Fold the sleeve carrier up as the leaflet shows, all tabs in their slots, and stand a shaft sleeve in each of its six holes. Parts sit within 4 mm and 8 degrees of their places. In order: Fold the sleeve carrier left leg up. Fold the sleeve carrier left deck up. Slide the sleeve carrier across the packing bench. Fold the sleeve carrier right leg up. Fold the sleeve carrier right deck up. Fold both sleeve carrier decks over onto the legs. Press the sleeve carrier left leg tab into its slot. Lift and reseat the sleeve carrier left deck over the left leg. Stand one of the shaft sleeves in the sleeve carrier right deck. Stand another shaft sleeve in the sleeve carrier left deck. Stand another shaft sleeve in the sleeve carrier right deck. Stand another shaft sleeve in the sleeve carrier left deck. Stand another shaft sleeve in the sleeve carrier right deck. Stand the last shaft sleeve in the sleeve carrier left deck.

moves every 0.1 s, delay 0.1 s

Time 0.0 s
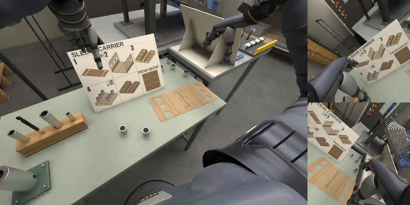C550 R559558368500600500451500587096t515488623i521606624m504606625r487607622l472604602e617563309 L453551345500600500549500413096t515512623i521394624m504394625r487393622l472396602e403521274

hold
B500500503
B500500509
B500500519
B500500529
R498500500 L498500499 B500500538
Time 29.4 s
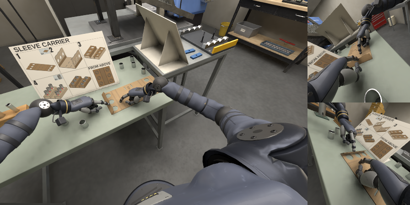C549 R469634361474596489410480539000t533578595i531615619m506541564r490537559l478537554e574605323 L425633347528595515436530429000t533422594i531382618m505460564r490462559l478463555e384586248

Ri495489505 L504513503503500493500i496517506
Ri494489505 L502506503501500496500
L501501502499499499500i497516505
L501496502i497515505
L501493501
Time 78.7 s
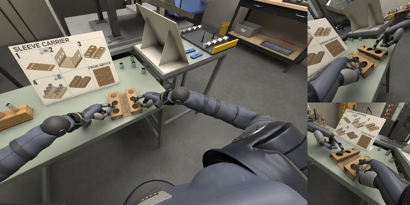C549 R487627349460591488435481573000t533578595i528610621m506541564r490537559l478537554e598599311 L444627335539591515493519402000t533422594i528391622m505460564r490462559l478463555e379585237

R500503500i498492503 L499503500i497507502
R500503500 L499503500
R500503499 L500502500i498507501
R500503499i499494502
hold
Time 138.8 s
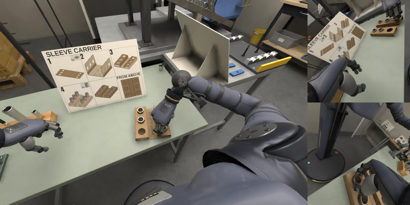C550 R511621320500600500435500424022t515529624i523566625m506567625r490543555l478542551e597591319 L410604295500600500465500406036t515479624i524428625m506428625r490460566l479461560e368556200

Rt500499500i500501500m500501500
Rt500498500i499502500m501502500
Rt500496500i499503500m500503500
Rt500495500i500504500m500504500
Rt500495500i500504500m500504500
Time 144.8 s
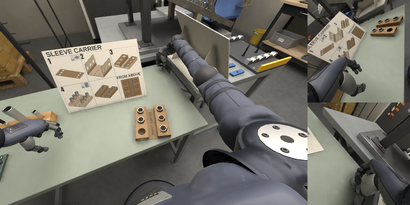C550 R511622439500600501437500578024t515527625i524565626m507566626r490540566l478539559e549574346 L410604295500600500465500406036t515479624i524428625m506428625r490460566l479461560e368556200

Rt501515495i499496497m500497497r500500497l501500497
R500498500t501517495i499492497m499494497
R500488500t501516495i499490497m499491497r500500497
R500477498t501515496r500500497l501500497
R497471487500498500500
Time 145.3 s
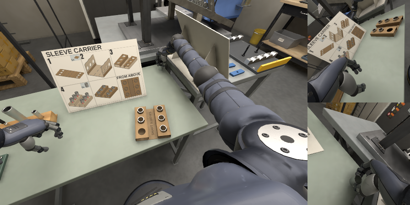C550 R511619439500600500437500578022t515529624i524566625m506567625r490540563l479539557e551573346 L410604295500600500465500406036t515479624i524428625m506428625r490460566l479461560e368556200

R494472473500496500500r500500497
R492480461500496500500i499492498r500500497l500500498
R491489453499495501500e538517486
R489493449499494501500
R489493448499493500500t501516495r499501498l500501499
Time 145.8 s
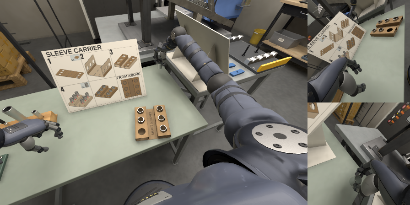C550 R507608421500600501431499573022t515529624i524566625m506566625r491540559l479539553e570582340 L410604295500600500465500406036t515479624i524428625m506428625r490460566l479461560e368556200

R489494449499493500500
R489494450499494500500
R489495449499494500500r500501499l500501499
R489496450499493501500
R490497455498489501500
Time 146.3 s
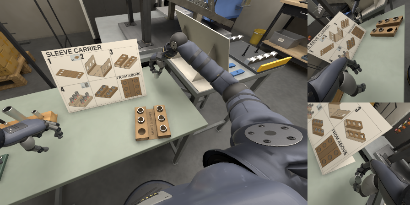C550 R502605393501600502423499564022t515529624i524566625m506566625r490541557l478541552e582585333 L410604295500600500465500406036t515479624i524428625m506428625r490460566l479461560e368556200

R491498459498484500500r500501499l500501499
R492499460499482500500
R491500459499482500500
R491499457499482500500
R491500456499482500500
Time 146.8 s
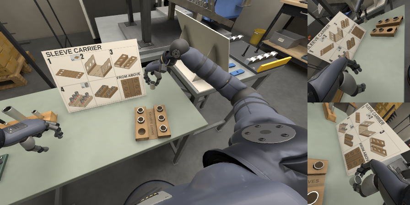C550 R497604370500600501408500538022t515529624i524566625m506566625r490542556l478542551e587586330 L410604295500600500465500406036t515479624i524428625m506428625r490460566l479461560e368556200

R490500457500482500500
R490500457500482500500
R490500457499482500500
R491500456499482500500
R491500456499482500500
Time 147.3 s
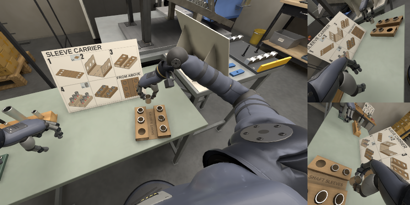C550 R492604345500600501400500505022t515529624i524566625m506566625r490542556l478542551e586588329 L410604295500600500465500406036t515479624i524428625m506428625r490460566l479461560e368556200

R491500457499482500500
R490500457499482500500
R491500458500482500500
R492503465500483500500
R495508474499484500500
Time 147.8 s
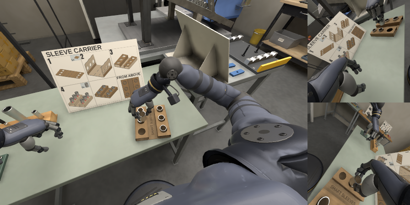C550 R487605322500600501404500471022t515529624i524566625m506566625r490542556l478542551e580592331 L410604295500600500465500406036t515479624i524428625m506428625r490460566l479461560e368556200

R497514485499485500500
R499518495500487500500
R500512499
R500503500499498500500
hold
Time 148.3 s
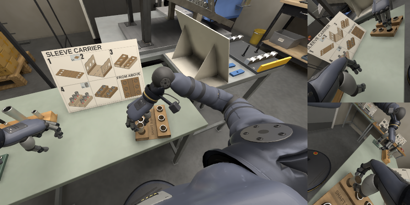C550 R486611316500600501413500451022t515529624i524566625m506566625r490542556l478542551e578595329 L410604295500600500465500406036t515479624i524428625m506428625r490460566l479461560e368556200

hold
R501505500
R502511500
R502513500
R501511500
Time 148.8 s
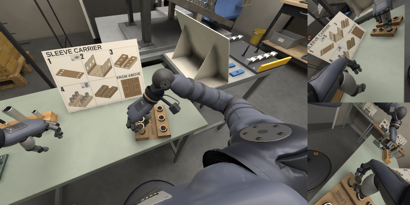C550 R487614316500600500413500451022t515529624i524566625m506566625r490542556l478542551e579596328 L410604295500600500465500406036t515479624i524428625m506428625r490460566l479461560e368556200

R500512500
R500512500
R500511500
R500508500
R500505500
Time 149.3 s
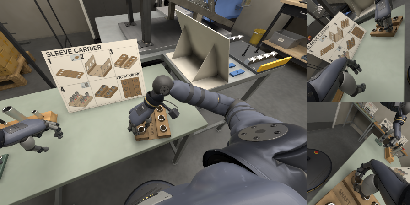C550 R487621316500600500413500451022t515529624i524566625m506566625r490542556l478542551e581597326 L410604295500600500465500406036t515479624i524428625m506428625r490460566l479461560e368556200

R500503500t500512497i499493499m501494498r500501500
Rt500504499i499498499m500498499r500501500
Rt500499500i500501500m500501500r500499500
R500503500500500500500t500498500i500503500m499502500r500499500
Rt500497500i500503500m500503500
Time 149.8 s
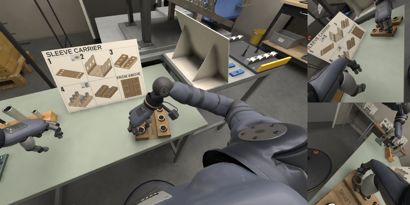C550 R487621316500600500413500451024t515528624i524567625m506568625r490542556l478542551e581598326 L410604295500600500465500406036t515479624i524428625m506428625r490460566l479461560e368556200

Rt500495500i500505500m500504500
Rt500493500i500506500m501505500r500500503l500498503
Rt499491501i500506501r500499504l500499503
R501500500t499492501i500506501m501504500r500499507l501498506
R501490500t499493501l501499503
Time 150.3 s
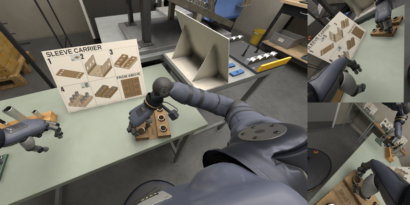C550 R487621316500600500413500451034t515523624i524571625m506573625r490541559l478540553e581598326 L410604295500600500465500406036t515479624i524428625m506428625r490460566l479461560e368556200

R503478500t500492500i500509500m500504500l500500502
R511466502t500489500i500511500m500510500r500500502l500500502
R521460503t500492500i500508500r500500502
R526460504
R527464504r500500502l500500502
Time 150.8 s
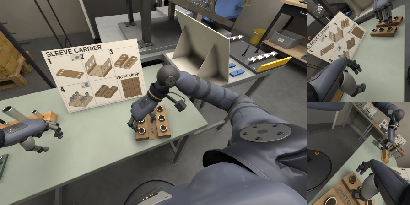C550 R493606317500600500413500451059t515510624i524584626m507583625r490541565l478539558e586589329 L410604295500600500465500406036t515479624i524428625m506428625r490460566l479461560e368556200

R523470504
R517476503
R509487502
R503496501
hold
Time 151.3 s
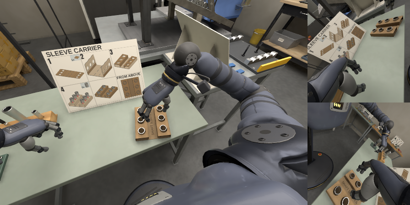C550 R502593319500600500413500451060t515509624i524584626m507584625r490541566l478540559e591582330 L410604295500600500465500406036t515479624i524428625m506428625r490460566l479461560e368556200

hold
hold
hold
hold
hold
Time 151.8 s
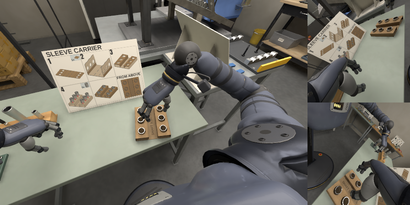C550 R502593319500600500413500451060t515509624i524584626m507584625r490541566l478540559e591582330 L410604295500600500465500406036t515479624i524428625m506428625r490460566l479461560e368556200

hold
hold
hold
hold
hold
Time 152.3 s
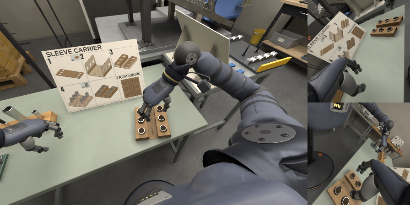C550 R502593319500600500413500451060t515509624i524584626m507584625r490541566l478540559e591582329 L410604295500600500465500406036t515479624i524428625m506428625r490460566l479461560e368556200

done
